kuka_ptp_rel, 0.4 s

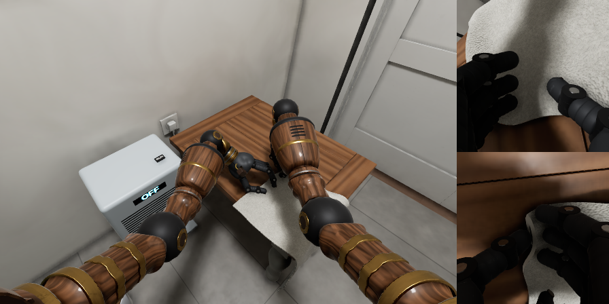R joints 49 -10 49 -13 -106 139, 669 -165 473, -12 -12 -98, -69 -70 17, 10, tips 0 -11 142, 23 11 145, 0 17 147, -23 10 145. L joints 42 -14 45 46 -98 -63, 588 -101 482, -30 -79 -53, -38 61 -69, 26, tips 0 22 145, 23 -21 146, 0 -21 146, -23 -21 146. Torso joints 379. Head 3 46. Camera 130 4 1104, 70 3 -72, 5 -100 0

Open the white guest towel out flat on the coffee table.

R: PTP_REL {A1 -0.54, A2 -0.01, A3 1.35, A4 -0.14, A5 -0.78, A6 -0.25}
R: GRIP(0.0)
R: SET_thumb({thumb_x 0.0, thumb_y 1.0, thumb_z 0.5})
L: GRIP(31.1)
